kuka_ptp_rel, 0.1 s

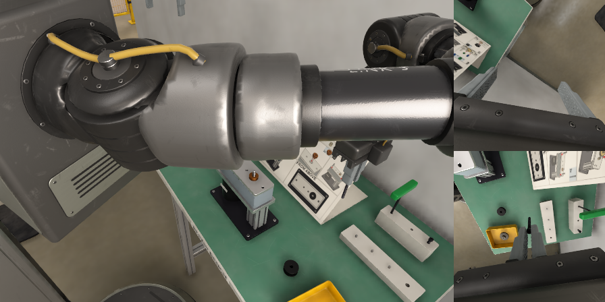R joints 108 67 -118 119 -77 0 -106, 410 -447 1080, 1 -1 -100, 91 -41 1, 8. L joints 118 18 -110 81 -84 27 150, 582 188 1257, 0 0 -100, 0 100 0, 110. Torso joints 895. Base. Camera -93 -473 1554, 61 41 -68, 55 -83 0

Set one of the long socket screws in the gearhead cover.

R: PTP_REL {A1 -0.34, A2 -2.32, A3 0.65, A4 3.56, A5 0.21, A6 -0.49, A7 5.74}
R: GRIP(0.0)
L: PTP_REL {A1 0.03, A2 -0.04, A3 -0.01, A4 -0.06, A5 -0.03, A6 0.04, A7 -0.04}
